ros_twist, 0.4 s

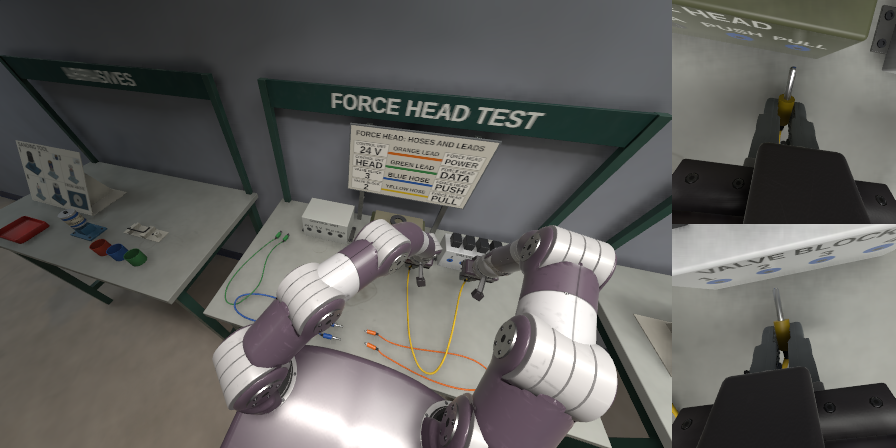R 548 -311 910, 34 1 -94, 0 -100 -1, 14. L 548 -117 909, 35 1 -94, 0 -100 -1, 14. Base. Camera 20 21 1635, 65 20 -73, 29 -96 0

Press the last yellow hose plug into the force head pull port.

right_twist: {linear: {x: 0.000, y: 0.000, z: 0.000}, angular: {x: 0.00, y: 0.00, z: 0.00}}
right_gripper: {position: 0.000}
left_twist: {linear: {x: 0.006, y: 0.000, z: -0.049}, angular: {x: 0.00, y: 0.00, z: 0.00}}
left_gripper: {position: 0.000}
cmd_vel: {linear: {x: 0.000, y: 0.000}, angular: {z: 0.000}}
